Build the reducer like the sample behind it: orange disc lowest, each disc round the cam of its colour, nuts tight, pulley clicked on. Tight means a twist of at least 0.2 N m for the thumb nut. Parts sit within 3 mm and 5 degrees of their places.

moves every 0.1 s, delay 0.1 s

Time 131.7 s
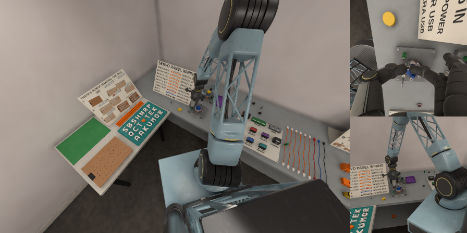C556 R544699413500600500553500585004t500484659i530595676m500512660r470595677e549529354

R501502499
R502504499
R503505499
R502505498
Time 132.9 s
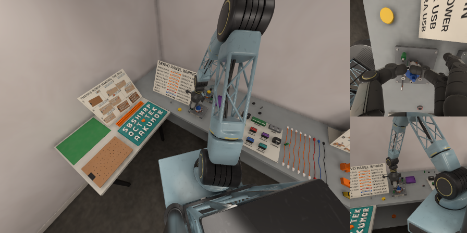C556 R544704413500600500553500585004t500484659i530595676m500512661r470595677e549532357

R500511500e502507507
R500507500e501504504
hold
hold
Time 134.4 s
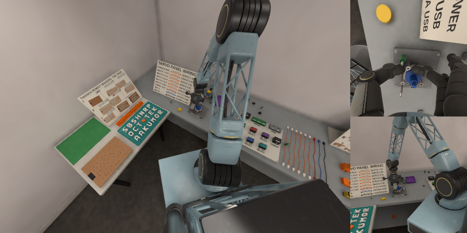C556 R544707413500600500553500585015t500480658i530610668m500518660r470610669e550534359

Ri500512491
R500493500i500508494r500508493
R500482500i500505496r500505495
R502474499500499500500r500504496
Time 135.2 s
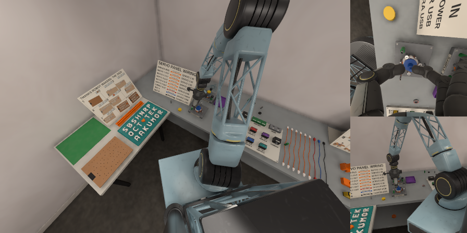C556 R551693413500600500545500589015t500480658i530623659m500518660r470624657e555527350

R551493502500483500500
R556495502500481500500
R559496503500479499500e543505492
R560498503500479499500
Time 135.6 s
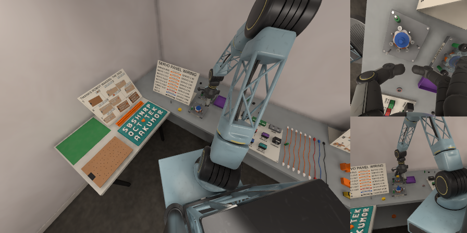C556 R575691414500600500517500599015t500480658i530623659m500518660r470624657e572527346

R560499502500479500500
R560499503500479500500
R561501502500479500500r500501500
R560502502500479499500
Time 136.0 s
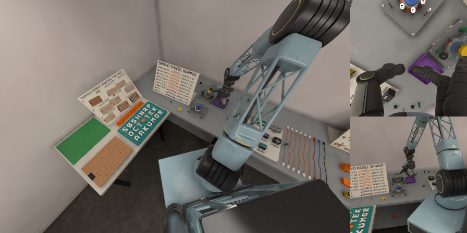C556 R601691415500600500484500599015t500480658i530623659m500518660r470625657e590532342

R560502502500480499500
R560502503500479499500
R560503503500479500500e541520488
R560503502500479500500e541522488
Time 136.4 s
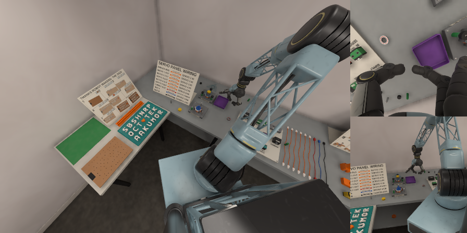C556 R627692417500600500454500589015t500480658i530623659m500518660r470625657e608540337

R560504502500479499500e537523489
R559504503501480499500
R559505503501480499500
R560506502500479499500
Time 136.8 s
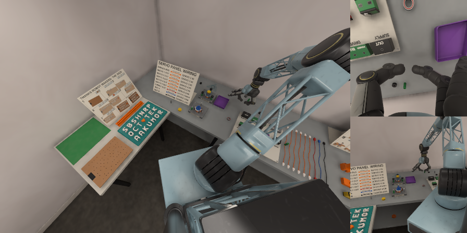C556 R654693418500600500428500569015t500480658i530623659m500518660r470625657e624551333

R560507502500479499500
R560508503500479500500
R559508503500479499500
R557510503501480499500e527539496
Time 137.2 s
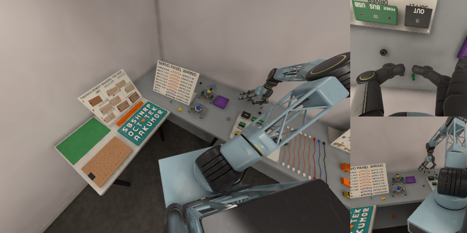C556 R680697419499600500409499542015t500480658i530623659m500518660r470625657e637566331

R554512502501481499500e525541497
R547515501500484499500
R533516502500489499500
R518513502501493499500
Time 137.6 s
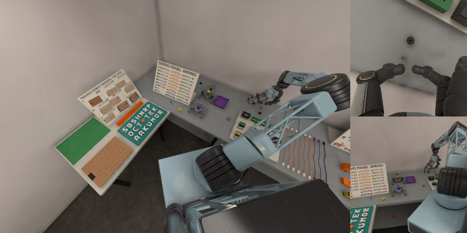C556 R700703419498600500402499519015t500480658i530623659m500518660r470625657e646584331

R507506501
hold
hold
R500500500500500499500
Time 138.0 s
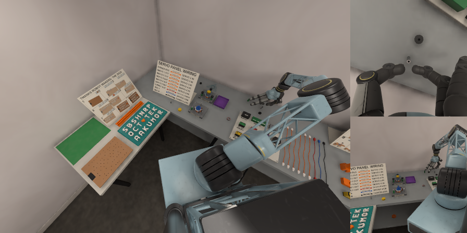C556 R702705420499600500401499517015t500480658i530623659m500518660r470625657e647586331

R500500500
hold
hold
hold
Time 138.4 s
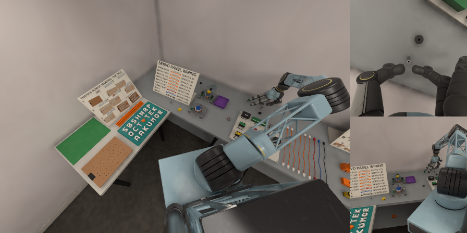C556 R702705420500600500401500517015t500480658i530623659m500518660r470625657e646585331

R499506500
R498512499
R498515499
R498513499
R499509500
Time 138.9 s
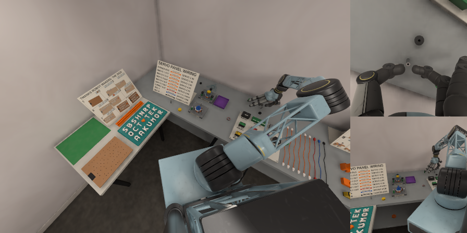C556 R701710420500600500401500517015t500480658i530623659m500518660r470625657e647588332

R500506500
hold
hold
hold
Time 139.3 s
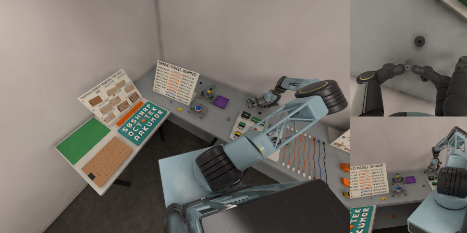C556 R701712420500600500401500517015t500480658i530623659m500518660r470625657e647589332

Rt500504500i500502498m500496500
Rt500505500m500495500
Rt500505500m500495500
Rt500505500m500495500
Rm500495500
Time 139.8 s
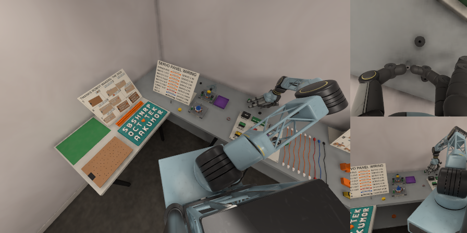C556 R701712419500600500401500517005t500484658i530622659m500513660r470625657e647589332

Rt500499499m500499499
Rt500501498i500501499m500495497r500499501
Rt500504497i500498502m500492495r500495504
Rt500506496i500494505m500491494r500492507
